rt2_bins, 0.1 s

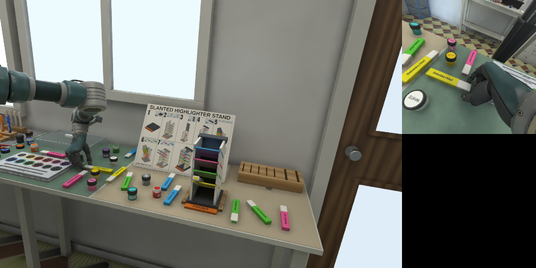R 451 -214 16, 2 -37 -93, -100 -5 0, 17, tips 15 25 125, 15 69 125, 6 43 74, -10 40 66, -22 39 60. Base. Camera -435 -905 542, 93 21 -32, 24 -97 8

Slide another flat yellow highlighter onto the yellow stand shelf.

0 128 128 128 128 128 128 232 128 128 128 128 128 128 128 128 128 128 128 128 128 128 128 128 128 128
